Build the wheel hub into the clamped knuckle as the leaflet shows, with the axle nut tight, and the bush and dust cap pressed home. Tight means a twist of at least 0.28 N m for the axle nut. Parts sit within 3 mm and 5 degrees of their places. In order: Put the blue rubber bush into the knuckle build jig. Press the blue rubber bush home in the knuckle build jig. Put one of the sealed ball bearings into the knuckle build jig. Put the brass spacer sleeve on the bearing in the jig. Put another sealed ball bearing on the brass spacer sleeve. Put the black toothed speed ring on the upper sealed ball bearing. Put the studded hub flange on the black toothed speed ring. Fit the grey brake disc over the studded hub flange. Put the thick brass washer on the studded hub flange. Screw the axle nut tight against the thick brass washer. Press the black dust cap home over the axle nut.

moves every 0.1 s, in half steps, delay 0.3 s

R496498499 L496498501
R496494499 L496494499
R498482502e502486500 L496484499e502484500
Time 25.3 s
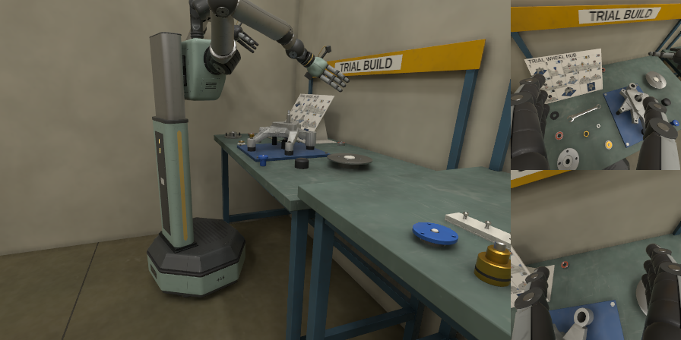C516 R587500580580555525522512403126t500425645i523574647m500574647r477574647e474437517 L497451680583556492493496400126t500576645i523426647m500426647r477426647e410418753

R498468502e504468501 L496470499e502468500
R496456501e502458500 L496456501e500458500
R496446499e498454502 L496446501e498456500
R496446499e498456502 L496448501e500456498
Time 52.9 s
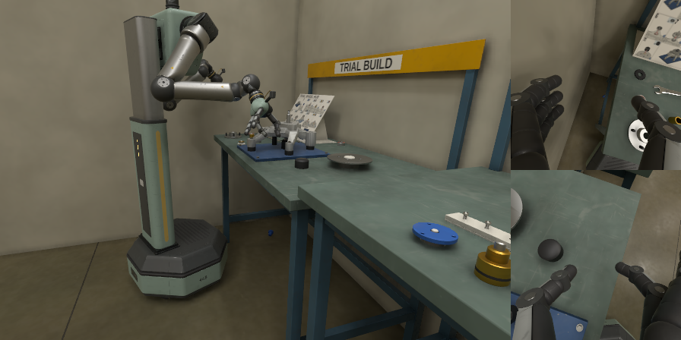C516 R515551522534576444424486436053t500464645i523602629m500534646r477602629e409507541 L450519753558574533552496415090t500558646i523450647m500450647r477450647e359530707

R442538423485500522500 L429556474485488518500t500491500i500512500m500512500r500512500e426480496
R442534423484498524500 L429556472485488518500t500490500i500505500m500505500r500505500e431478490
R441528419484496528500 L427556472485488518500t500490500i500505500m500505500r500505500e433478487
R441526419486494528500 L427556472487488518500t500490500e437478485
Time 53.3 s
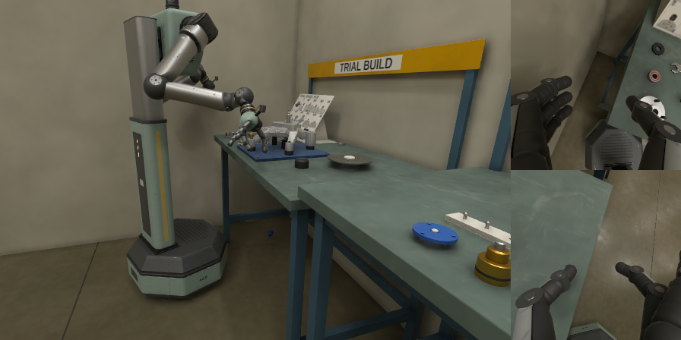C516 R502561507521574436425470441053t500464645i523602629m500534646r477602629e403506545 L434532747545585530561496421068t500549645i523463647m500463647r477463647e341527707

R444520423488494527500 L429558472487488518500t500490500e444478482
R449516430488494525500 L429558474487490518500t500497499i500503499m500503499r500503499e450478481
R461510446491494519500 L433554476487490518500t500488497i500507498m500507498r500507498e459480478
R475506462494496513500 L441548477488490516500t500498500i500500499m500500499r500500499e467482479
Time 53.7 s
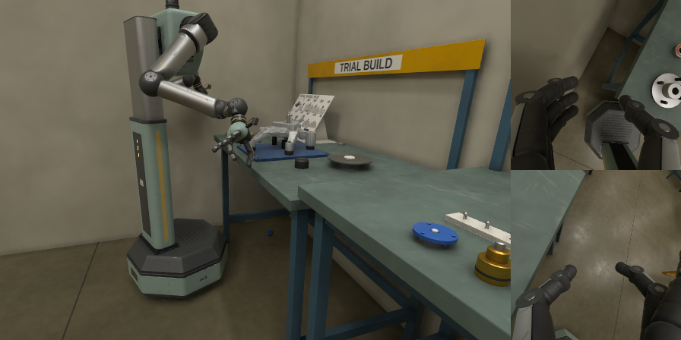C516 R489568489509569429435449443053t500464645i523602629m500534646r477602629e400503544 L418544740530592524568497427051t500538645i523469647m500469647r477469647e327522703

R486504482 L454536483490492513500t500496500i500501500m500501500r500501500
R497500495498500502500 L469526490493494509500t500501501i500496501m500496501r500496501
L484514496
hold
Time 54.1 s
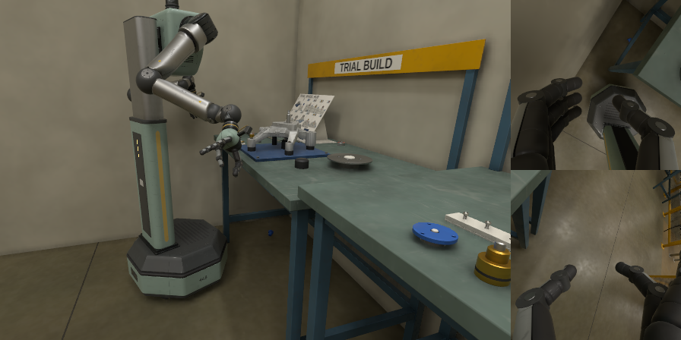C516 R481570479502566425445438444053t500464645i523602629m500535646r477602629e399501543 L404556735517597517574499432040t500531644i523473646m500473646r477473646e320518698

Li500499500m500499500r500499500
hold
hold
hold
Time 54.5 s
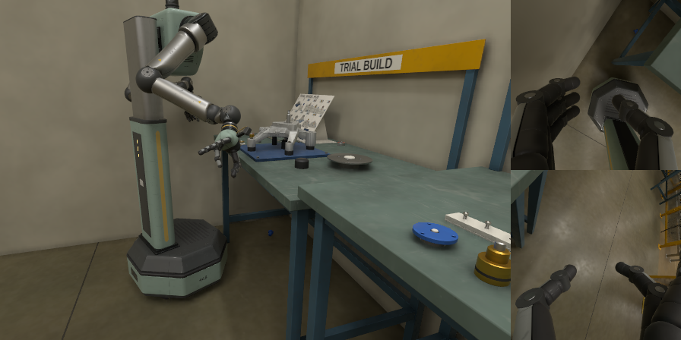C516 R481570478502565424445438445053t500464645i523602629m500535646r477602629e399501542 L401558734514598515575500434044t500532645i523470646m500470646r477470646e319518697

R502500502 L502500502
L504502503
R502500502
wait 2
R500500500
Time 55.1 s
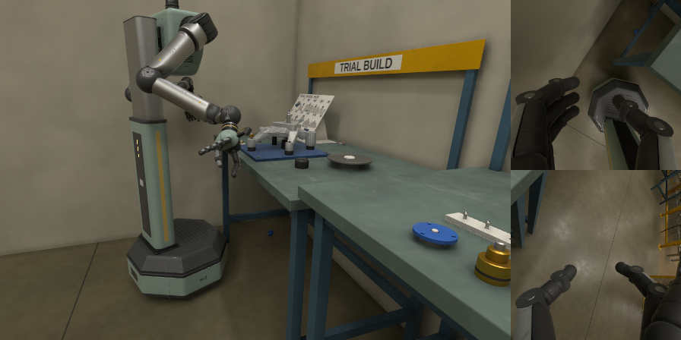C516 R482570479502565424445438445053t500464645i523602629m500535646r477602629e400501542 L401558734514598515575500434044t500532645i523470646m500470646r477470646e319518697

hold
R500506500e498504498 L500506502e497504504
R500512500e498512498 L500514502e497512504
R500518502e498520500 L500520500e497520504
R500524502e500526500 L500524500e498526502
R500530500e500532500 L500530502e498532500
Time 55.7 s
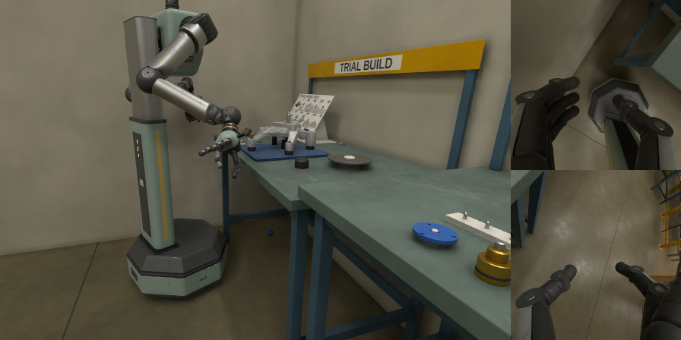C516 R482572479502566425445438445053t500464645i523602629m500535646r477602629e400502542 L401560735514598516575500434044t500532645i523470646m500470646r477470646e319520698

R500536500e500538500 L500538502e500538500
R502542500e500542500 L500544500e500542498
R500548502e502544500 L500548500e501544492
R500550500e502544502 L500550500e504544488
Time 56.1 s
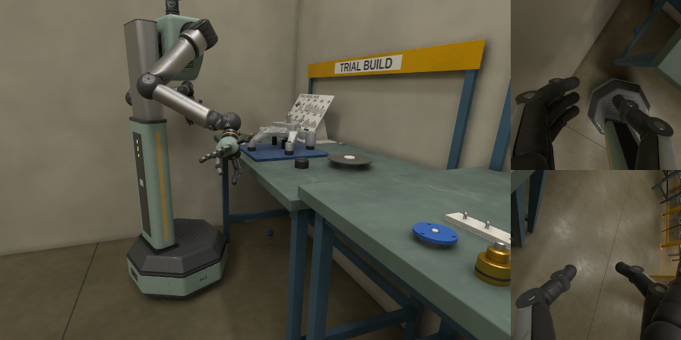C516 R482578479502566424445438445053t500464645i523602629m500535646r477602629e400509542 L401567735514598515575500434044t500532645i523470646m500470646r477470646e319527698

R500544500e502542502 L500546500e503542494
R502538502e500540500 L500540502e500540502
R502540502e500540500 L500540502e500540500
R500538500e498540500 L500538502e498540500
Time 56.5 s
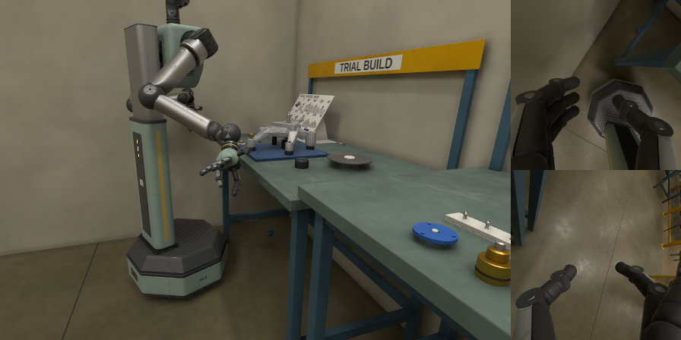C516 R482589479502566424445438445053t500464645i523602629m500535646r477602629e400518542 L401577734514598515575500434044t500532645i523470646m500470646r477470646e320536696

R500538500e498540500 L500538500e498540502
R500540500e498540500 L500540500e498540502
R500542502e500542502 L500544500e500542498
R500540502e500542502 L500542500e500540500
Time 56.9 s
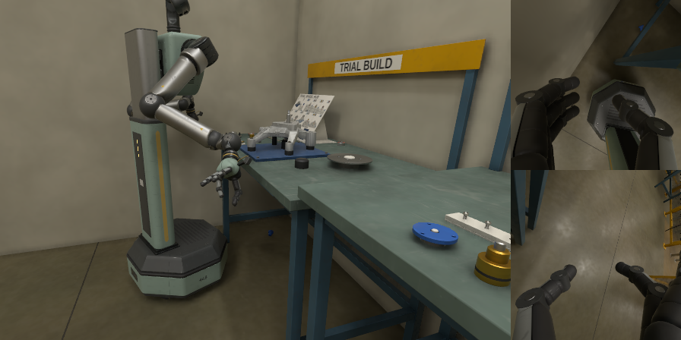C516 R482597479502566424445438445053t500464645i523602629m500535646r477602629e400527542 L401586735514598516575500434044t500532645i523470646m500470646r477470646e320545696

R500538502e498540500 L500540500e498540502
R500540500e500540500 L500540502e500542500
R500540500e500540500 L500540502e500540500
R500540500e500540500 L502540500e500540500
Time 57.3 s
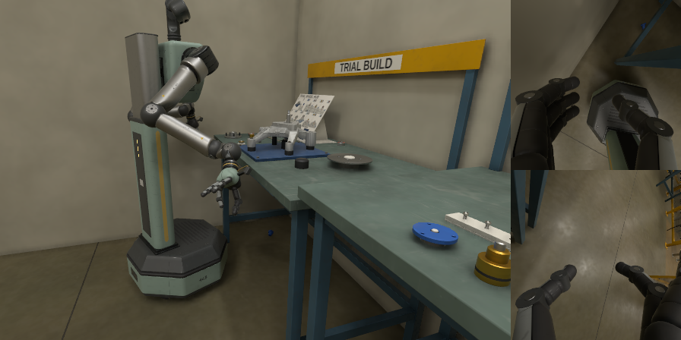C516 R482606479502566425445438445053t500464645i523602629m500535646r477602629e400536542 L401595734514598515575500434044t500532645i523470646m500470646r477470646e320554696

R500538500e498540500 L500540500e498540502
R500542500e500542500 L500544500e500542498
R500538502e500540500 L500540502e498540502
R502540502e500542500 L500540502e500540500
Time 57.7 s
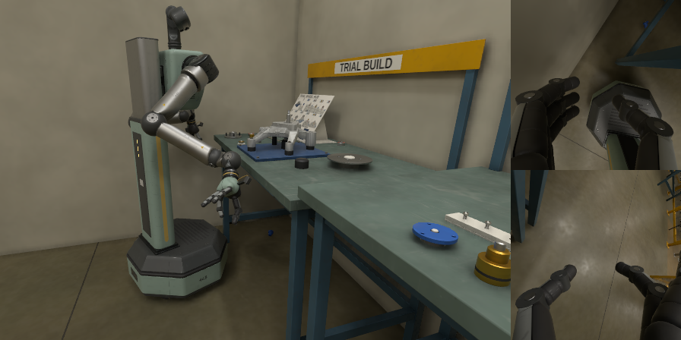C516 R482615479502566424445438445053t500464645i523602629m500535646r477602629e400545542 L401604734514598516575500434044t500532645i523470646m500470646r477470646e320563696

R500540500e500542500 L500540500e498540500
R500540500e498542500 L500540500e498542500
R500542500e498542500 L500542500e500542500
R500542500e500542500 L500542500e500542500
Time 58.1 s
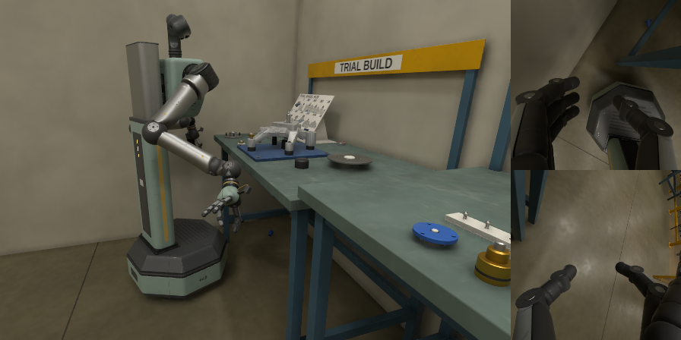C516 R482624479502566425445438445053t500464645i523602629m500535646r477602629e400554542 L401613735514598515575500434044t500532645i523470646m500470646r477470646e320572696

R500540500e500542500 L500542500e500540502
R500540500e500542500 L500542502e500540500
R500540502e500542500 L500540502e500542500
R500540502e498542500 L500540500e500542500
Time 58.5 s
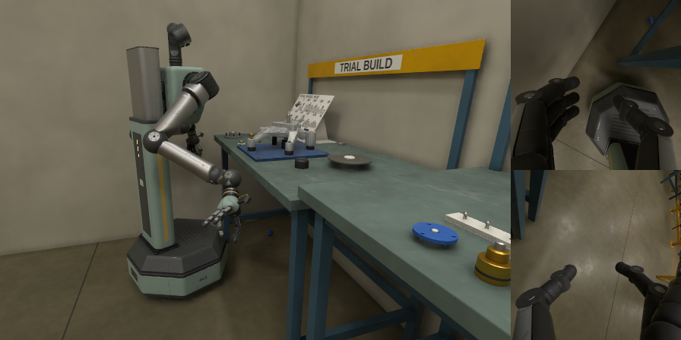C516 R482633479502566424445438445053t500464645i523602629m500535646r477602629e400563542 L401622734514598515575500434044t500532645i523470646m500470646r477470646e320581696

R500540500e498542500 L500542500e498542500
R500540500e500542500 L500544500e500542500
R500540500e500542500 L500542500e500540500
R502540502e500540500 L500540502e500540500
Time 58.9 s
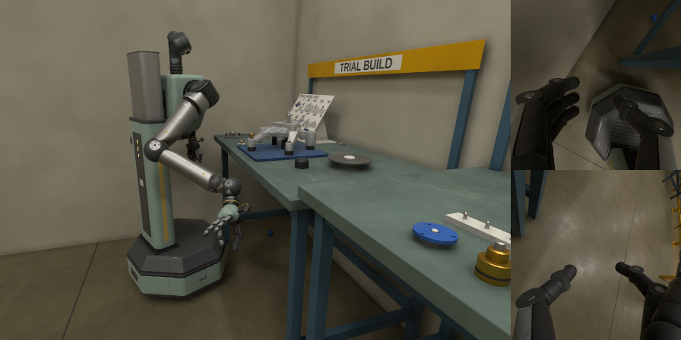C516 R482642479502566425445438445053t500464645i523602629m500535646r477602629e400572542 L401631734514598515575500434044t500532645i523470646m500470646r477470646e320590696

R500542502e500542500 L500540502e500540500
R500538500e498540500 L502540500e500540502
R500536500e498540500 L502538500e498540502
R500540500e500542500 L500542500e498540498
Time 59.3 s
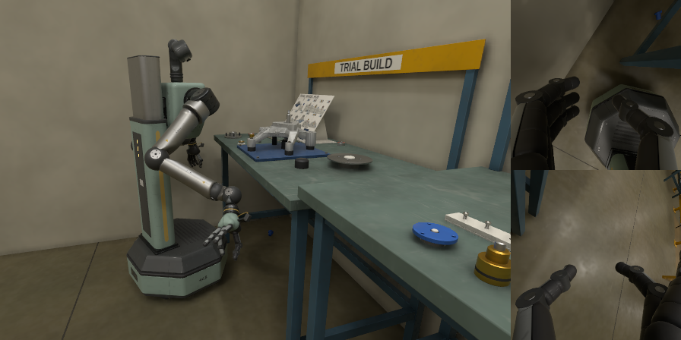C516 R482651479502566424445438445053t500464645i523602629m500535646r477602629e400581542 L401640735514598515575500434044t500532645i523470646m500470646r477470646e320599696

R500542500e500542500 L498542500e498542498
R500542500e500542500 L500542500e498542500
R500538500e498542500 L500540502e497540504
R500534502e498540500 L500536502e497538508
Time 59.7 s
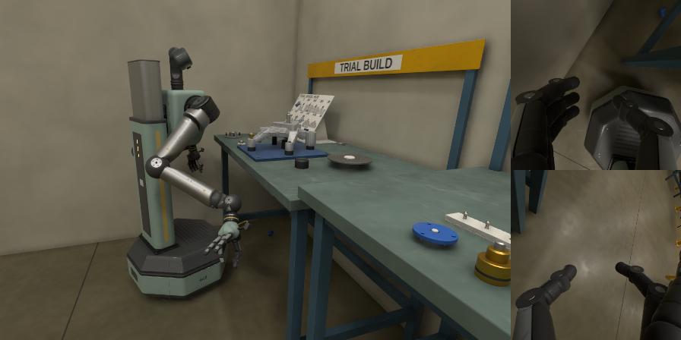C516 R482660479502566425445438445053t500464645i523602629m500535646r477602629e400590542 L401649734514598515575500434044t500532645i523470646m500470646r477470646e320608696

R500528500e496536499 L500528500e494534511
R500522500e498528500 L500522500e497526508
R500514500e498516500 L500516500e498516502
R500508500e500508500 Le500508498
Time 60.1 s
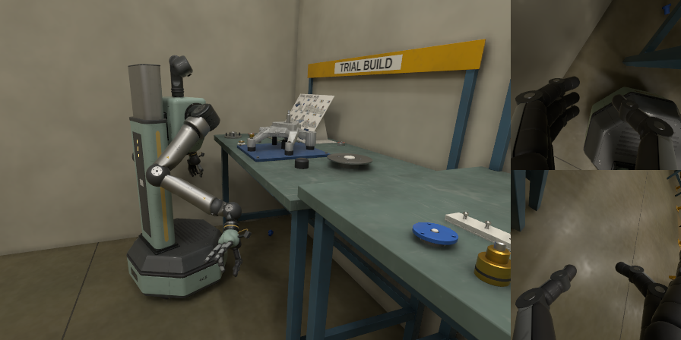C516 R482668479502566424445438445053t500464645i523602629m500535646r477602629e400598542 L401656735514598515575500434044t500532645i523470646m500470646r477470646e319616698

Re500504500 L500504500
hold
hold
hold
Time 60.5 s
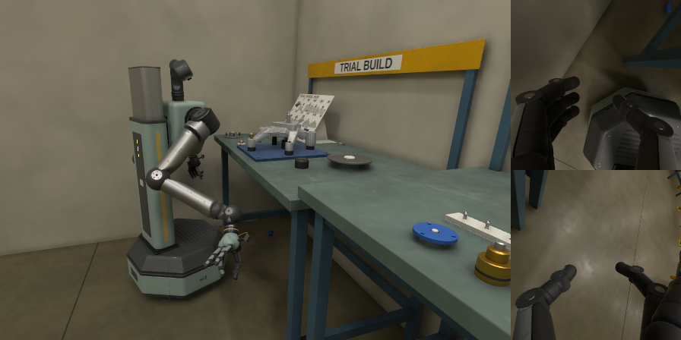C516 R482670479502566424445438445053t500464645i523602629m500535646r477602629e400601542 L401658735514598515575500434044t500532645i523470646m500470646r477470646e319618698

R500502500 L500504500
R500510500e500510500 L500510500e500508500
R500518500e500518500 L500518500e500518502
R500524502e498526500 L502526502e500526502
R500530500e498532500 L502532502e500532502
R500538500e500540500 L500538500e498538500
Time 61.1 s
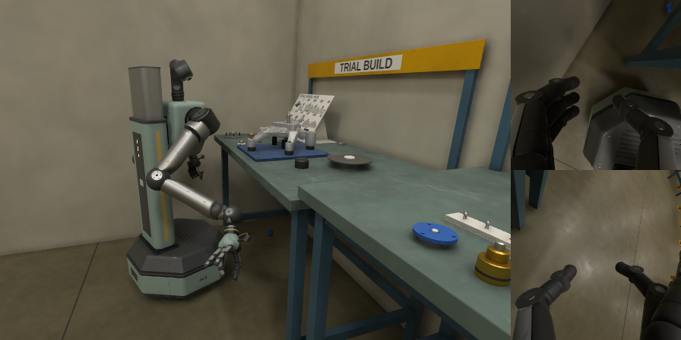C516 R482672479502566425445438445053t500464645i523602629m500535646r477602629e400603542 L401660734514598515575500434044t500532645i523470646m500470646r477470646e319620698

R500544500e500544500 L500544500e499542496
R500550502e502546500 L500550500e503546490
R500550500e502546500 L500552500e503546490
R502546500e502544500 L500548500e501544494
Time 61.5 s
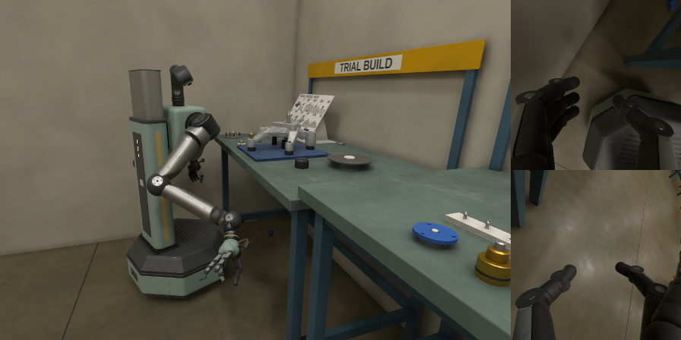C516 R482679479502566424445438445053t500464645i523602629m500535646r477602629e400611542 L401667735514598516575500434044t500532645i523470646m500470646r477470646e319628697

R502544500e500544500 L500546500e501544496
R500542502e500542500 L500542500e500542500
R500542500e500542500 L500542500e500542500
R500538500e498540500 L500540502e498540502
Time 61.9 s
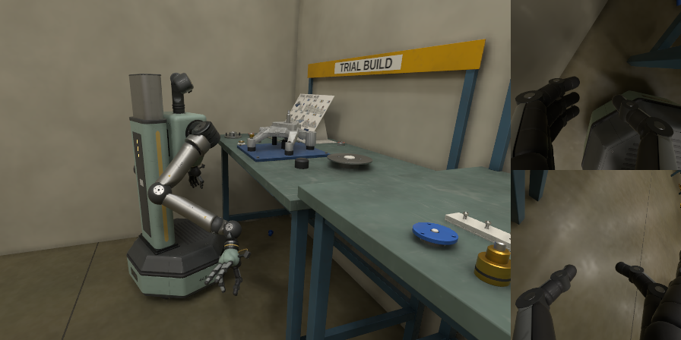C516 R482690479502566424445438445053t500464645i523602629m500535646r477602629e400620542 L401678735514598515575500434044t500532645i523470646m500470646r477470646e320638696

R500540500e498542502 L500540502e498540502
R500538500e498540502 L500538500e498540502
R500542500e500542500 L500542500e500542498
R500540500e500540500 L500542500e500540500
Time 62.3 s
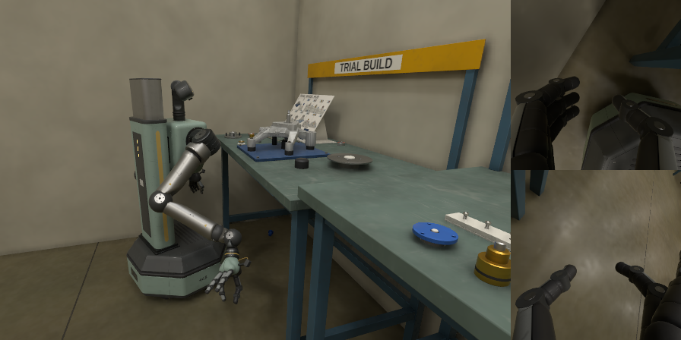C516 R482699479502566424445438445053t500464645i523602629m500535646r477602629e400629542 L401687735514598516575500434044t500532645i523470646m500470646r477470646e320647696

R500538502e500540500 L500540500e500540500
R500538502e498540500 L500538500e498540502
R500542500e500542500 L500542500e498542500
R500542500e500542500 L500542500e500542500
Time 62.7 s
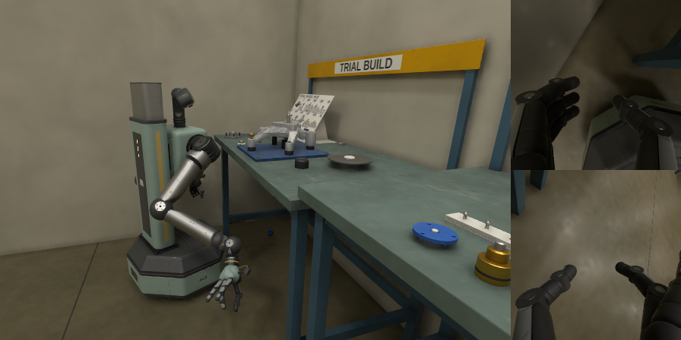C516 R482708479502565424445438445053t500464645i523602629m500535646r477602629e400638542 L401696735514598515575500434044t500532645i523470646m500470646r477470646e320656696

R500542500e500544500 L500546500e500542498
R500540500e500542500 L500542500e500542500
R500538500e498540500 L500538500e498540502
R500540500e500542500 L500540500e498540500
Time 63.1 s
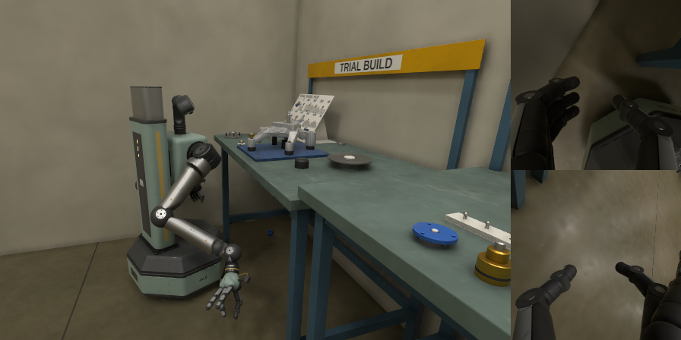C516 R482717479502566424445438445053t500464645i523602629m500535646r477602629e400648542 L401705735514598515575500434044t500532645i523470646m500470646r477470646e320665696

R500540500e500542500 L500542500e500542500
R500540500e500542500 L500542500e500542500
R500542500e500542500 L500542502e500542502
R500542500e500542500 L500542502e500542500
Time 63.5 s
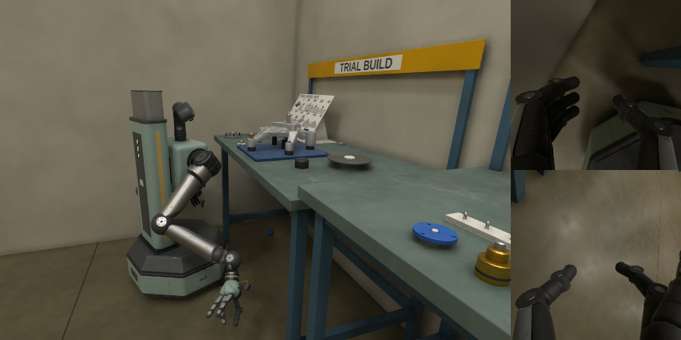C516 R482726479502566424445438445053t500464645i523602629m500535646r477602629e400657542 L401714734514598516575500434044t500532645i523470646m500470646r477470646e320674696

R502542502e500542500 L500544500e500542498
R502540500e500542500 L500540500e498540500
R500540500e500542500 L500540500e498540502
R500542500e500542500 L500542500e500542500
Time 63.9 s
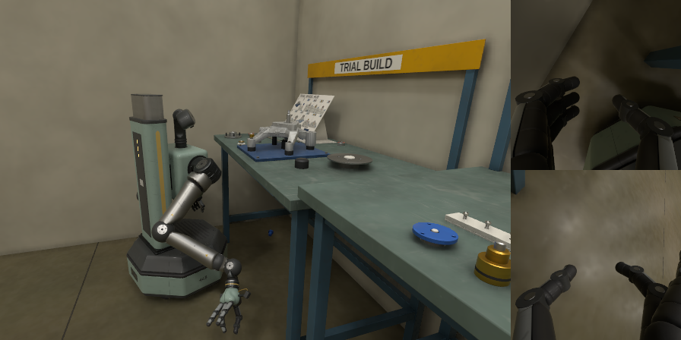C516 R482735479502566424445438445053t500464645i523602629m500535646r477602629e400666542 L401723735514598515575500434044t500532645i523470646m500470646r477470646e320684696

R500542500e500542500 L500544500e500542498
R500538500e498540500 L500540500e500540500
R500538500e498540500 L500540500e498540500
R500536500e498540500 L500538500e497540504
